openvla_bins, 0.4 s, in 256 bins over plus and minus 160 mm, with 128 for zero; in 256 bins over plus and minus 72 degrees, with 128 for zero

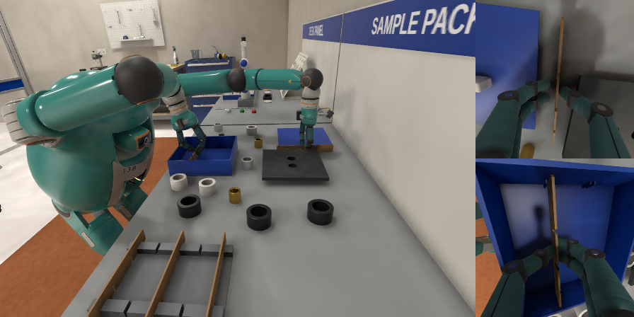R -146 -29 899, 31 86 42, 95 -24 -21, 0, tips 0 -6 143, 12 7 146, -12 7 146. L 251 -45 922, 6 89 45, -5 46 -89, 14, tips 0 16 145, 12 -15 146, -12 -15 146. Base. Camera 1247, -5 -90 -43

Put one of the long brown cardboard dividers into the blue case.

127 133 130 131 127 128 0 128 128 128 128 128 128 128 128 128 128 128 128 128 128 128 29 128 128 128 128 128 128 128 128 128 128 128 128
